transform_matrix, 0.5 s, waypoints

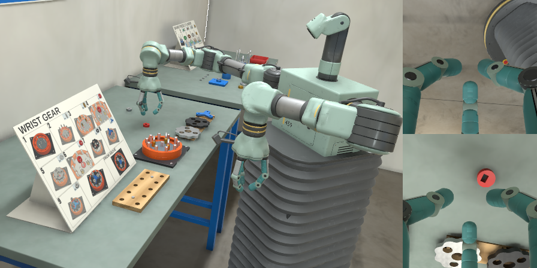R 405 -557 82, 0 1 -100, -87 -49 0, 40, tips 0 -28 147, 24 14 146, -25 14 146. L 409 165 141, 0 0 -100, -16 -99 0, 21, tips 0 18 146, 16 -9 147, -16 -9 147. Base. Camera 1001 924 676, -46 -80 -39, -88 46 11
right matrix: 0.493 -0.870 -0.002 0.405 -0.870 -0.493 0.010 -0.557 -0.010 -0.004 -1.000 0.082; gripper: 0.040; thumb: 0.000 -0.028 0.147; index: 0.024 0.014 0.146; middle: -0.025 0.014 0.146
left matrix: 0.987 -0.158 0.000 0.409 -0.158 -0.987 0.002 0.165 0.000 -0.002 -1.000 0.141; gripper: 0.021; thumb: 0.000 0.018 0.146; index: 0.016 -0.009 0.147; middle: -0.016 -0.009 0.147
base: 0.000 0.000 0.000

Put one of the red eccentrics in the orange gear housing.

right matrix: 0.567 -0.824 -0.001 0.401 -0.824 -0.567 0.006 -0.582 -0.006 -0.002 -1.000 0.053; thumb: 0.000 -0.029 0.147
left matrix: 0.987 -0.158 0.001 0.409 -0.158 -0.987 0.002 0.165 0.000 -0.002 -1.000 0.141; index: 0.016 -0.009 0.146; middle: -0.017 -0.009 0.146
